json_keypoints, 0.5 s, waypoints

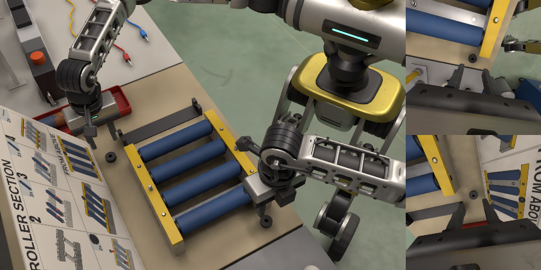R 481 -412 91, 0 1 -100, 88 -48 -1, 42. L 426 6 93, 0 0 -100, -87 49 0, 42. Camera 803 134 842, -48 -37 -79, -55 83 -5
{"right": {"points": [481.1, -413.1, 211.4, 453.6, -397.5, 91.6, 507.8, -427.1, 91.2]}, "left": {"points": [426.5, 6.2, 212.8, 399.3, 21.3, 92.9, 453.2, -8.7, 92.8]}}

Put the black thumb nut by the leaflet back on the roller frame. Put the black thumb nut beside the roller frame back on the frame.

{"right": {"points": [478.7, -413.5, 137.7, 451.2, -398.2, 17.9, 505.4, -427.8, 17.6]}, "left": {"points": [427.0, 3.9, 138.8, 400.2, 18.9, 18.8, 454.1, -11.1, 18.8]}}
